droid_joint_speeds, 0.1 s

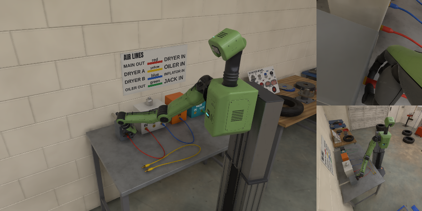R joints 35 29 44 -94 152, 494 -519 35, 33 -19 -92, -92 -26 -28, 2, tips 17 34 106, 20 57 109, 7 45 63, -10 43 55. Torso joints 832. Base. Camera 564 877 986, -19 -87 -45, -98 21 0

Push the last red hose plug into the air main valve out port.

[0.00, 0.00, 0.00, 0.00, 0.00, 0.97, 0.000, -0.036, 0.015, 0.002, 0.041, 0.016, 0.000, 0.000, 0.000, 0.000, 0.000, 0.000, 0.000, 0.000, 0.000, 0.00]
